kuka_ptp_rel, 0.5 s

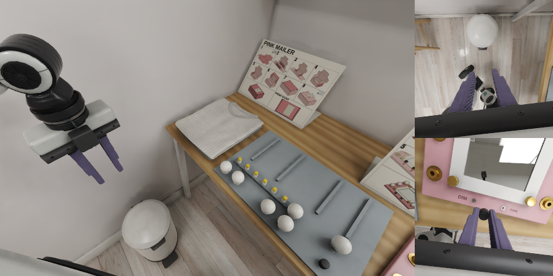R joints 33 122 -80 129 -93 41 50, 169 -495 84, 0 0 -100, -64 -77 0, 21. L joints 102 77 -93 133 97 -94 -64, 319 303 224, 0 0 -100, 86 -51 0, 36. Torso joints 377. Base. Camera 148 19 586, 67 16 -73, 23 -97 0

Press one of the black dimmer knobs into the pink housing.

R: PTP_REL {A1 0.33, A2 1.71, A3 -6.30, A4 -5.93, A5 5.84, A6 -4.83, A7 -9.92}
R: GRIP(0.1)
L: PTP_REL {A1 0.00, A2 0.06, A3 0.00, A4 0.04, A5 -0.01, A6 0.01, A7 -0.02}
